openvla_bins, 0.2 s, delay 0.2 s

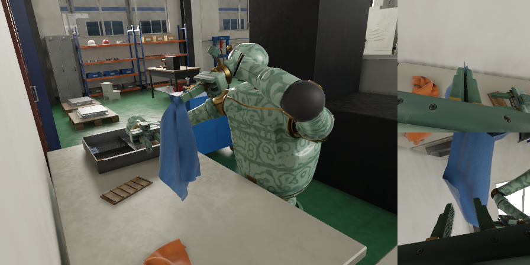R -152 36 923, 52 29 -80, 85 -22 47, 36. L -43 -101 760, -81 52 -28, -46 -26 85, 3. Base. Camera 570, -7 -94 -32

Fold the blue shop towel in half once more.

128 127 128 126 128 128 84 128 129 128 128 129 128 7 128 128 128
